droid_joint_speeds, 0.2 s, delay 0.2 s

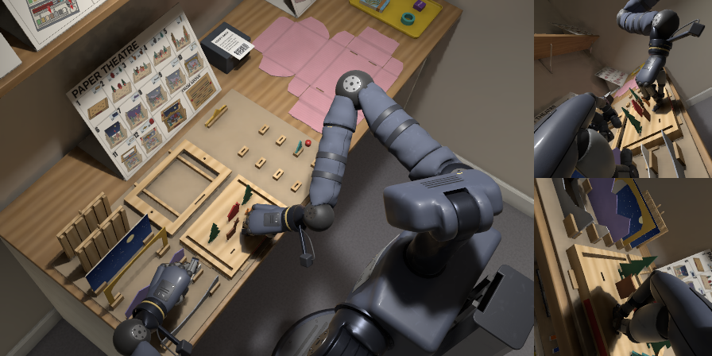R joints 93 20 -121 131 18 -76 89, 424 -3 868, 33 -10 -94, 75 63 19, 0, tips 14 41 125, 17 51 126, 7 44 70, -10 41 62, -21 40 56. L joints 14 58 -11 107 121 -67 -63, 445 217 947, 10 -52 -85, -17 83 -53, 18, tips 17 -24 106, 17 -70 108, 6 -43 74, -10 -40 66, -22 -39 60. Torso joints 662. Base. Camera 83 539 2194, 27 -45 -85, -80 -60 7

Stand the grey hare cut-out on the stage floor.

[0.09, 0.05, -0.18, 0.03, -0.33, 0.33, -0.35, 1.00, 0.000, 0.000, 0.000, 0.003, 0.007, 0.004, 0.000, 0.000, 0.000, 0.000, 0.000, 0.000, 0.000, 0.000, 0.000, 0.00, 0.00, 0.00, 0.00, 0.00, 0.00, 0.00, 0.81, 0.000, 0.000, 0.000, 0.000, 0.000, 0.000, 0.000, 0.000, 0.000, 0.000, 0.000, 0.000, 0.000, 0.000, 0.000, 0.000, 0.000, 0.000, 0.00]
